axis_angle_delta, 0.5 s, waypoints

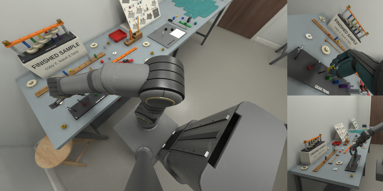R 382 167 102, -2 -3 -100, 99 -17 -1, 6, tips 12 30 104, 20 49 105, 5 48 105. Base. Camera -18 114 551, 31 -32 -90, -72 -69 0

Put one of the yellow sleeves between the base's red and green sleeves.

position: 0.0 0.0 -6.4; gripper: 0.0; thumb: 0.0 0.8 -0.2; index: 0.0 -0.2 -0.1; middle: 0.0 -0.5 -0.2
